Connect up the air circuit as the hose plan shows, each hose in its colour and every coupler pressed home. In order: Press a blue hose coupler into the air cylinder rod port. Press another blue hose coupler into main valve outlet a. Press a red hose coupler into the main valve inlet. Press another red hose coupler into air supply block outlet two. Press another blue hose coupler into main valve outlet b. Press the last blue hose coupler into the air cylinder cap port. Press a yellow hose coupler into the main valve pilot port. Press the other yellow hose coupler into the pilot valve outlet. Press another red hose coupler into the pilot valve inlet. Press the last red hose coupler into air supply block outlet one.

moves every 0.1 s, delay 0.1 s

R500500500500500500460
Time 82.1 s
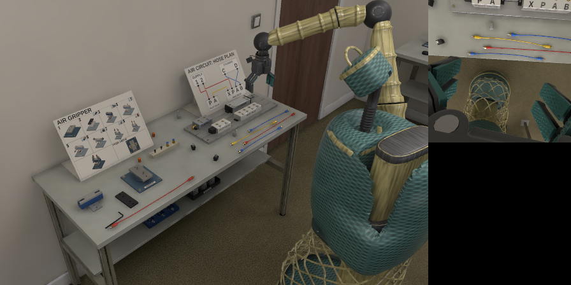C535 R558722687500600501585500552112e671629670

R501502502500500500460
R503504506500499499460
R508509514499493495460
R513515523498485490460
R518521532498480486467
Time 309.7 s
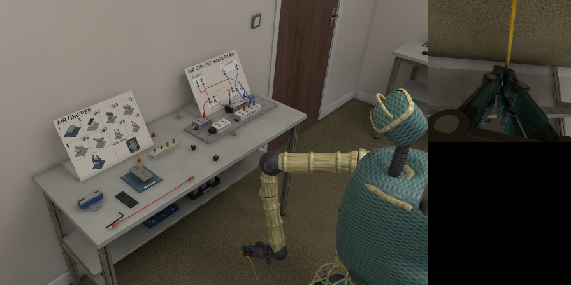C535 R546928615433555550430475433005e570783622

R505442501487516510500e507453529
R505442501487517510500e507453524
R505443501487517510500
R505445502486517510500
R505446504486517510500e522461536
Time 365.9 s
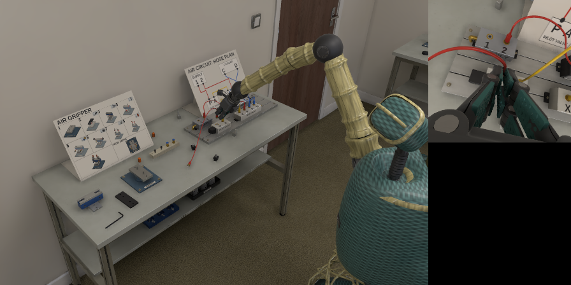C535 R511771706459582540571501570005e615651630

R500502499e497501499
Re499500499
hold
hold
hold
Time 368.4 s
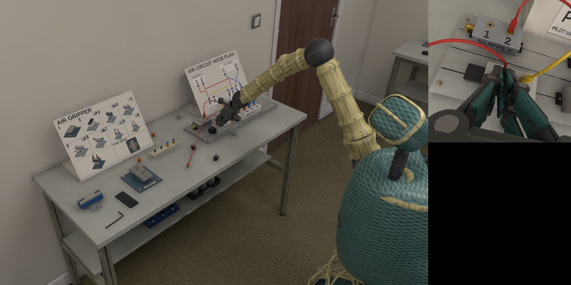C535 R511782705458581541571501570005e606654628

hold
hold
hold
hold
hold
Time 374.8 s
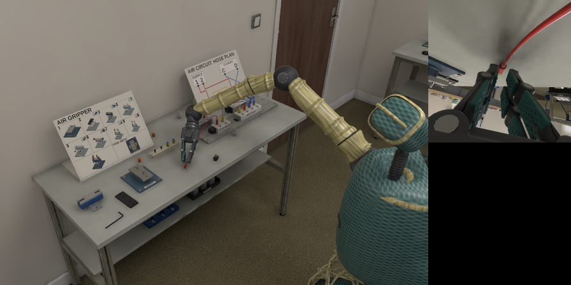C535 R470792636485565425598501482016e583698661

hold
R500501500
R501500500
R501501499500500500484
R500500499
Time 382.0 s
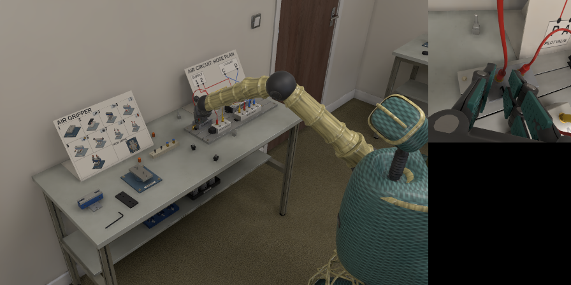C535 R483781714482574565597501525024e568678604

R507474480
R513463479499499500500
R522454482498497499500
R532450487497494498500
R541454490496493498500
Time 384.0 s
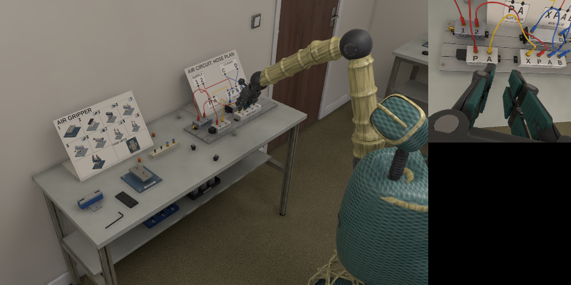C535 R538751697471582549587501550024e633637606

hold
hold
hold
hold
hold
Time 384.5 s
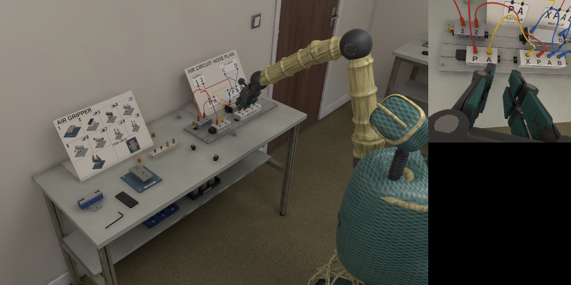C535 R538751697471582549587501550024e633637606

hold
hold
hold
hold
hold
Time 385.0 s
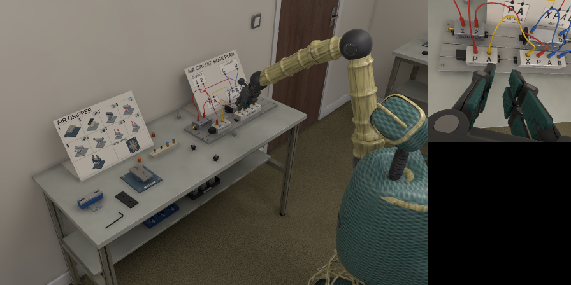C535 R538751697471582549587501550024e633637606

done
